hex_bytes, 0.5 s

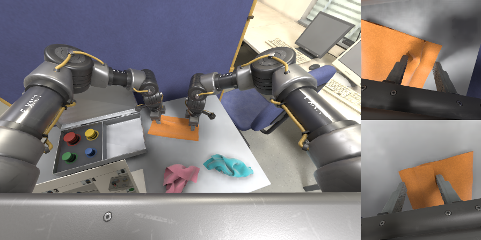R 73 648 410, 2 100 8, -15 8 -98, 59. L -121 645 447, 2 99 14, 5 -14 99, 50. Base. Head 0 56. Camera 670, 0 83 56, 100 0 0

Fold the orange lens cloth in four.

7FD7B07D08008008007587F88587BC8008008008AF800800800800800
